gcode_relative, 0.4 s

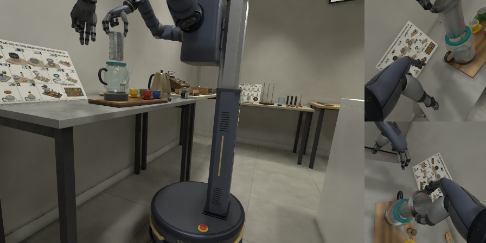R 432 171 1150, 1 1 -100, 71 71 2, 62, tips 15 8 124, 24 84 126, 7 87 125, -10 43 56, -22 42 51. L 400 380 1071, 0 0 -100, -87 50 0, 96, tips 15 12 123, 24 -106 124, 7 -106 126, -10 -40 66, -21 -39 60. Base. Camera -228 1029 931, 32 -93 -19, -94 -34 7

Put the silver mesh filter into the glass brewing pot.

T1 G91 G1 X0.4 Y-1.0 Z-12.9 A0.0 B0.0 C0.0 S47.4
